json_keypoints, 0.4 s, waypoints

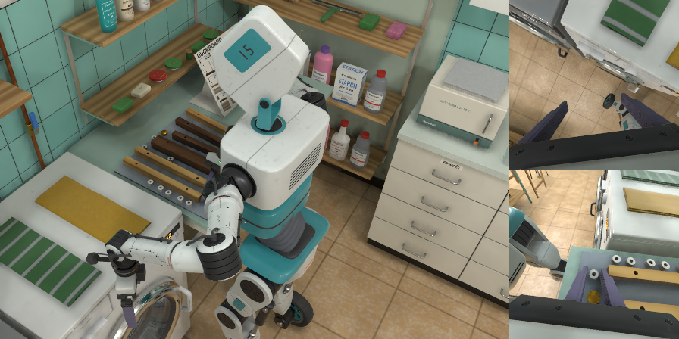R 288 12 825, -2 64 -77, 100 4 0, 31. L 150 517 947, 0 0 -100, 64 -77 -1, 128. Base. Camera -519 990 2254, 38 -60 -71, -82 -57 5
{"right": {"points": [291.1, -64.2, 917.7, 262.8, 11.3, 825.3, 313.6, 13.1, 825.2]}, "left": {"points": [150.1, 516.9, 1066.9, 197.2, 460.7, 946.5, 101.9, 574.0, 947.3]}, "base": [0.0, 0.0, 0.000]}

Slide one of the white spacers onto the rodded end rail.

{"right": {"points": [291.1, -64.0, 918.4, 278.2, 12.0, 825.9, 298.2, 12.7, 825.9]}, "left": {"points": [150.0, 516.8, 1066.9, 197.1, 460.7, 946.5, 101.8, 573.9, 947.4]}, "base": [-0.1, 0.0, 0.000]}
